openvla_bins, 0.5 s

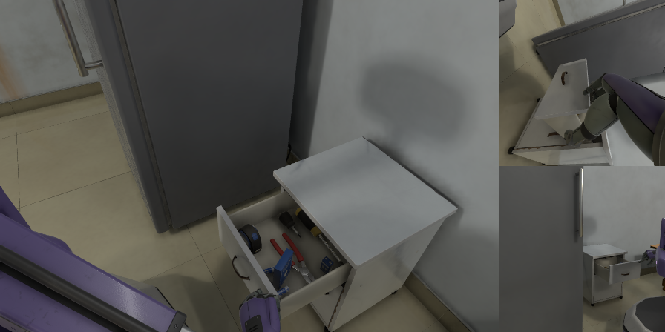R 40 306 676, 42 24 87, -43 -79 43, 51, tips 15 -1 122, 16 94 121, 6 36 86, -9 31 78, -18 32 70. Camera 798, 0 -74 -67

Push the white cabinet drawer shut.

129 141 140 132 131 109 139 128 128 128 128 128 128 128 128 128 128 128 128 128 128 128
